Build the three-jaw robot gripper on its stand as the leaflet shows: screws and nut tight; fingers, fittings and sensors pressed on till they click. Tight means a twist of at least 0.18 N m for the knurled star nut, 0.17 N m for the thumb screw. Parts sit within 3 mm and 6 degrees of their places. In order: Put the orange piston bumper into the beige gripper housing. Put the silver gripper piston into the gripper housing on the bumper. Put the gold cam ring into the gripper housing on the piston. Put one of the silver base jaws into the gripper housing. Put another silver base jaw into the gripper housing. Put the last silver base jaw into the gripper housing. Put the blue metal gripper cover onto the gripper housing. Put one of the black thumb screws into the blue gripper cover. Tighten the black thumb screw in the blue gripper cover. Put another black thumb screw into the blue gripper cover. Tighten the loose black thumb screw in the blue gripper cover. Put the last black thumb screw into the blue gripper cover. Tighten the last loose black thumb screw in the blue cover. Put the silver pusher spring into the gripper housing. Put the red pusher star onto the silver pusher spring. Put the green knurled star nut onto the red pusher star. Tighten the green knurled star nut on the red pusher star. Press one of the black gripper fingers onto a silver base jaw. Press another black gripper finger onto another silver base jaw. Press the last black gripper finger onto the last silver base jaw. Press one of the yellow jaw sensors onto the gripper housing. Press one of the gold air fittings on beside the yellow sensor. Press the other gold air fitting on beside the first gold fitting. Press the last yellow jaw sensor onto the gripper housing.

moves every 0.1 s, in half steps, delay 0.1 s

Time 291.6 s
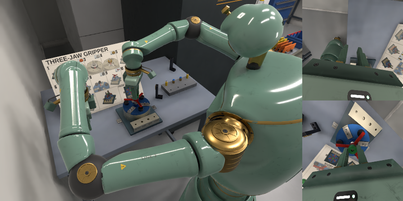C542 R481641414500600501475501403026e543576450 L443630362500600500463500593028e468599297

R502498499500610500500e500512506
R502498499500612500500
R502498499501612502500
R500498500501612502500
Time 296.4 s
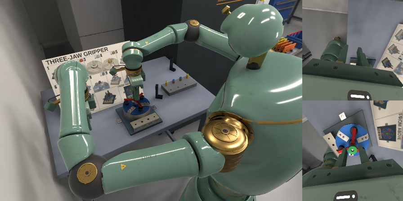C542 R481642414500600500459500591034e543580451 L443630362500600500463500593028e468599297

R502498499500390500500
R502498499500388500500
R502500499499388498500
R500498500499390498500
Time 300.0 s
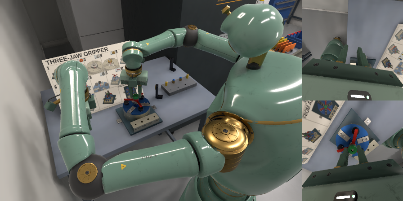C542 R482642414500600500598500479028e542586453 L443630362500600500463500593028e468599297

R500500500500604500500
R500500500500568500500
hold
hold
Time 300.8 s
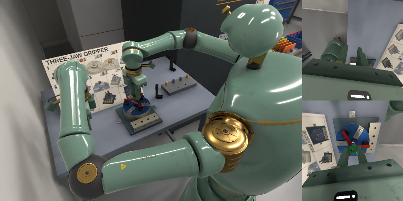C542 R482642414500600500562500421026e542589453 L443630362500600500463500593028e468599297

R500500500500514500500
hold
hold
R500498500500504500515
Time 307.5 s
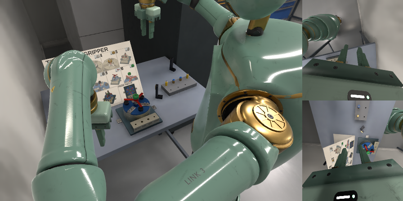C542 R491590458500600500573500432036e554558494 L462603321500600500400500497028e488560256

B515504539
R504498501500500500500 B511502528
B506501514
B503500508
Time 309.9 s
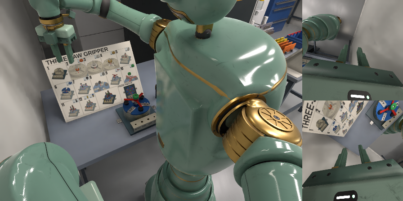C542 R420590403500600500598500481037e451558464 L469603271500600500417500444028e527560228

R524492598500532500495
R526492616500544500500
R524490623500550500500
R518490625500552500500
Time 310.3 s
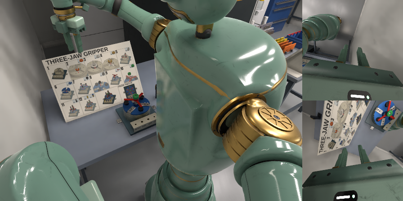C542 R425588425500600500590500456034e463560477 L469603271500600500417500444028e527560228

R503492624502552499500
R486494624502552499500
R466496620502550499500
R449498615502550499500
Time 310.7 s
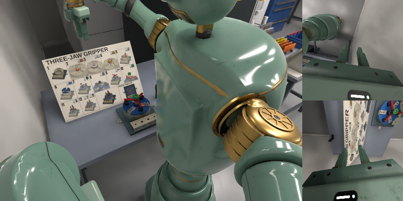C542 R425586451500600499567500426034e477565487 L469603271500600500417500444028e527560228

R437500611502548499500
R432504609502542499500
R429520599503526501500
R425542583
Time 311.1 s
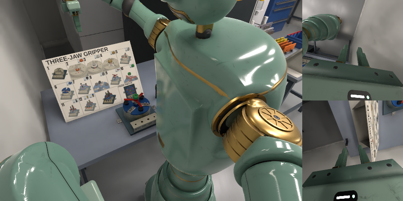C542 R412587475501600499541499409034e476565486 L469603271500600500417500444028e527560228

R431572550
R438598517
R445612494
R451614481
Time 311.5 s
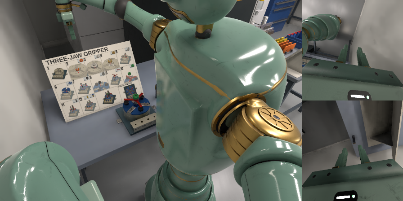C542 R398604483501600500539499408034e469566482 L469603271500600500417500444028e527560228

R455616475e472508480 Le499500498
R457618475499502503500e465508474
R466608480
R476602487
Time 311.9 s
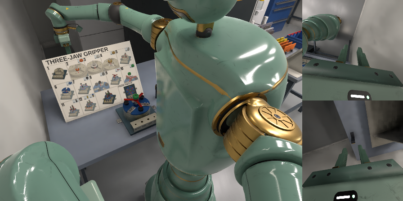C542 R389629479501600500539500408034e462569477 L469604271500600500417500444028e527560228

R485578493
R494554496
R499528498
hold
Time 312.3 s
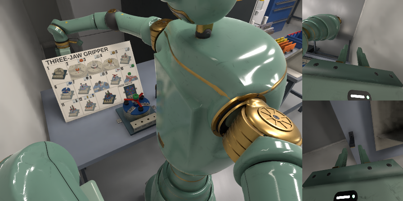C542 R387644478500600500539500408034e458576473 L469603271500600500417500444028e527560228

hold
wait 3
R499500498
hold
hold
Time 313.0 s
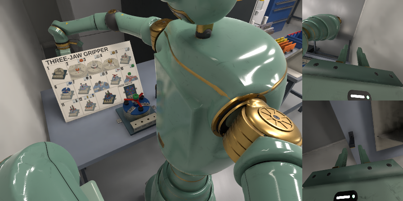C542 R387645478500600500539500408034e458576473 L469603271500600500417500444028e527560228

R500498500
hold
R500500500
R501510502500498500500
R502520506
R501526504
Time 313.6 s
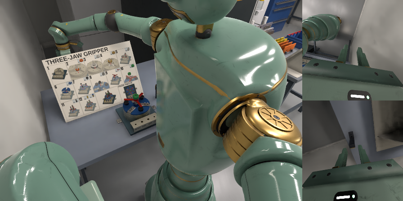C542 R387646478500600500539500408034e458577473 L469603271500600500417500444028e527560228

R501528502
R500532500
R502536499
R500534500
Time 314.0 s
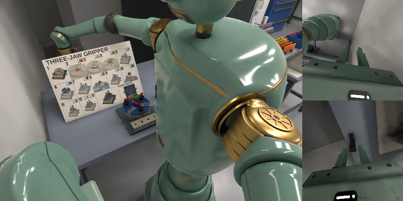C542 R387653478500600500539500408034e457579472 L469603271500600500417500444028e527560228

R500526500
R502520499
R501514502
hold
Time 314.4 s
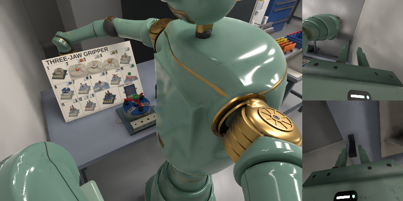C542 R387659478500600500539500408034e456582470 L469603271500600500417500444028e527560228

hold
hold
R502498499500500500466
hold
hold
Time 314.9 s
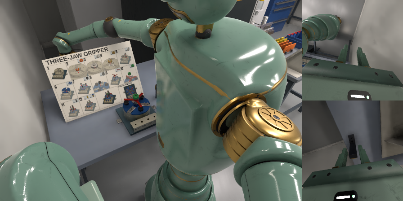C542 R387659478500600500539500408022e456583470 L469603271500600500417500444028e527560228

hold
R500494500
R500486500
R500476500
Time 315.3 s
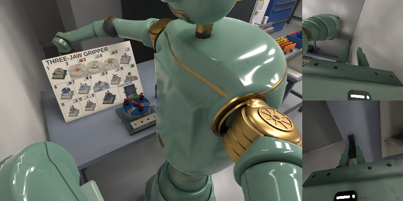C542 R387658478500600500539500408019e456583470 L469603271500600500417500444028e527560228

R502468499
R503462501
R502460499
R500468500
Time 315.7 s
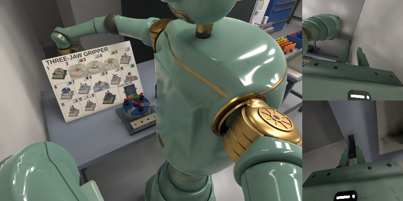C542 R387652478500600500539500408019e457580472 L469603271500600500417500444028e527560228

R500484500
hold
hold
R503466501
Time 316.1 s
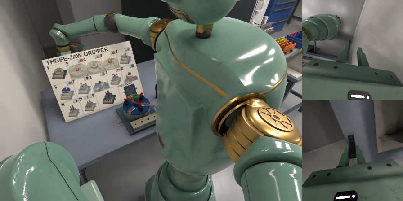C542 R387649478500600500539500408019e457578472 L469603271500600500417500444028e527560228

R503430501
R502398499
R502382499
R502374499
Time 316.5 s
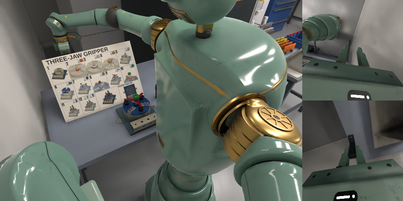C542 R387633478499600500539500408019e459573474 L469603271500600500417500444028e527560228

R502372499
R502374499
R504374494
R514382474
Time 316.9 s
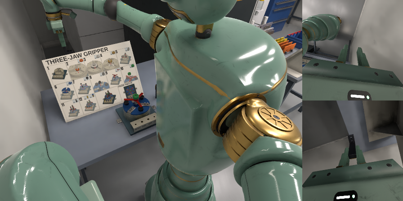C542 R387606478500600499539500408019e459564474 L469603271500600500417500444028e527560228

R527396450502498499500
R545428423502494499500
R556462400499486498500
R562486392499470498500e524496519
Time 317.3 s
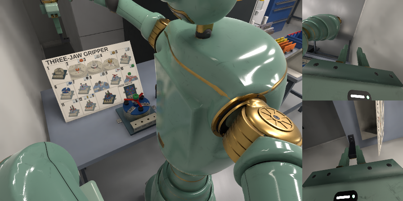C542 R393587466499600501542501409019e461556474 L469603271500600500417500444028e527560228

R562496387499454498500e515498512
R563500385499446496500
R561500383499444496500
R556500383499444498500
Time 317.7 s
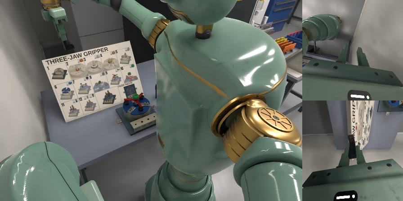C542 R406586442499600501569501428019e465556477 L469603271500600500417500444028e527560228

R554500382499444498500
R549502381497444499500
R546508382497444499500
R536524398499448498500
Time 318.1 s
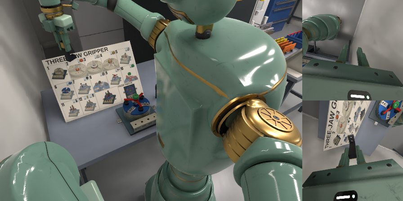C542 R416587417499600501592501461019e460554472 L469603271500600500417500444028e527560228

R529542420499454498500
R518550454497468499500
R507546483497484499500
R502528499497494499500
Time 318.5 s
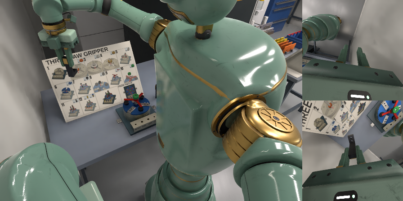C542 R421595403500600500599500488019e453556466 L469603271500600500417500444028e527560228

hold
R502500499
hold
hold
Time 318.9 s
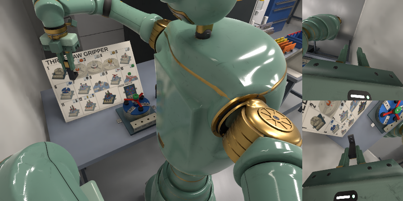C542 R421597403500600500599500490019e453558466 L469603271500600500417500444028e527560228

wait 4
R503500501 B498500496
B494501485
B487503469
B480505453
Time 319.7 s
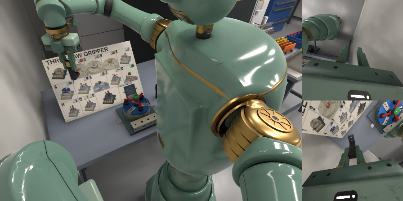C542 R423598405500600500599500488019e456558468 L468604273500600500416501446028e525560229

B475507441
B472508433
B471508431
B473508434
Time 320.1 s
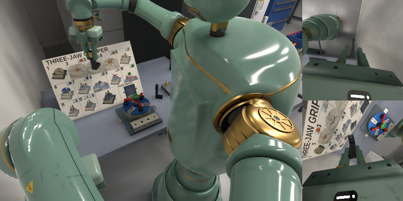C542 R442598425500600500596500472019e485558482 L465603287500600500408500460028e514560234

B476507440
B480505451
B485503467
R497500499502500499500 B492501483
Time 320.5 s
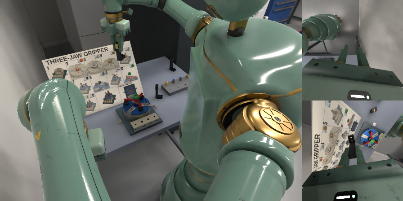C542 R465598442500600500589500455019e517558491 L463603302500600500403500477028e502560242

B495500488
B491499480
B484498464
B477497449
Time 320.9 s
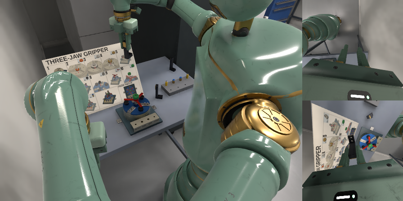C542 R472598447501600501587500450019e527558492 L463604307501600500402501482028e499560245

B472496439
B470496433
B470497432
B472497436
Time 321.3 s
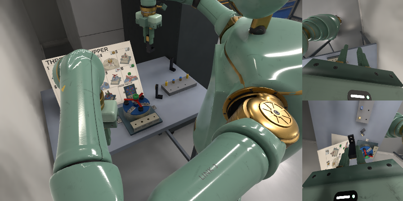C542 R500598463500600500577500436019e562558498 L467603327500600500400500500028e491560259

B475497445
B481497458
B489498474
hold
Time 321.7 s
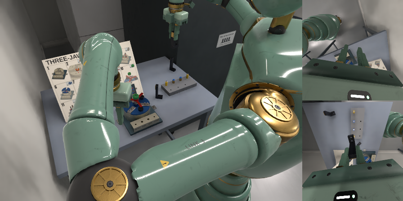C542 R529598473500600500566500425019e595558497 L474603344500600500401500516028e486560273

hold
hold
hold
hold
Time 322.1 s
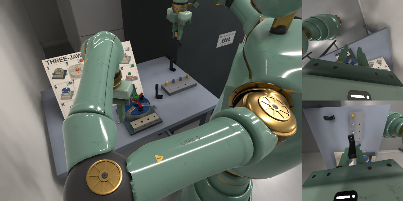C542 R531598473500600500564500423019e598558497 L473604345500600500402500518028e485560275

R502498499
hold
hold
hold
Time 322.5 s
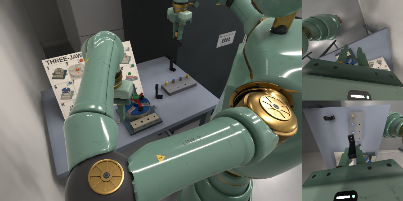C542 R531598473500600500564500423019e598558497 L474603345500600500402500517028e485560274

R479510478500482500500
R454522455500458500500
R433530435500434500500
R422532423500414500500
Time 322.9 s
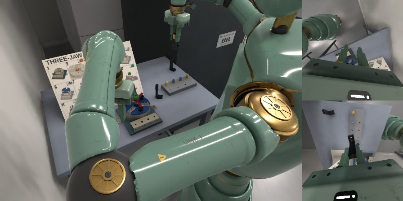C542 R527600469500600500575500434019e592558496 L474603346500600500402500517028e485560274

R418532418500404500500
R418530417498402501500
R418530417499402503500
R416532417499406503500
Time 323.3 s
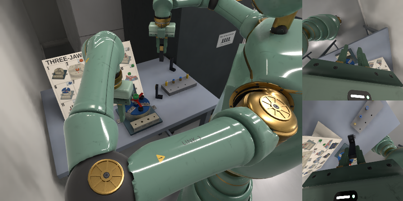C542 R509607452502600500600499494019e571557489 L474603345500600500402500517028e485560274

R413534416499426503500
R413538414499452503500
R415546415499476503500
R422556422
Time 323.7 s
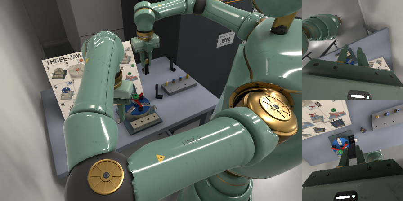C542 R491615434501600500589499547019e551559474 L474603345500600500402500517028e485560274

R442574442
R463584466501500504500
R485574486
R497552497
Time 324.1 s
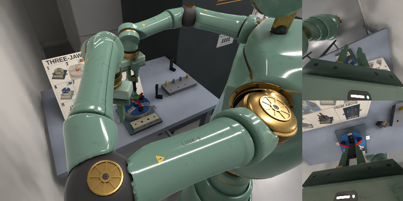C542 R478630422501600500587499550019e539568460 L474603345500600500402500517028e485560274

R500528500
hold
hold
hold
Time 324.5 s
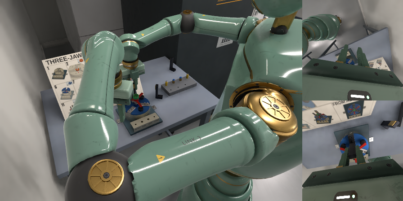C542 R478637421500600500587500550019e539573459 L474603345500600500402500517028e485560274

hold
hold
hold
R503498501
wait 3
R502500493
R504502488500502500500
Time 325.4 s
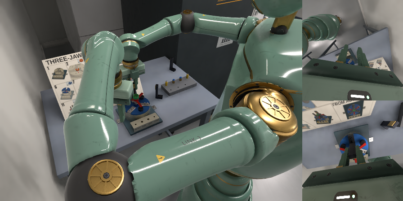C542 R478637421500600501587500550019e539573459 L474603345500600500402500517028e485560274

hold
R503502497
R502506499
R500508500
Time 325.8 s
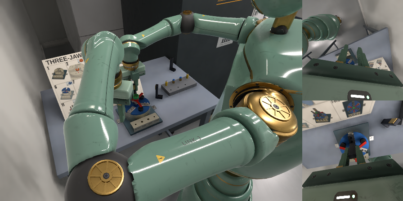C542 R478638420500600500587500549019e538573459 L474603345500600500402500517028e485560274

R500508500
R502506499
R502504499
hold
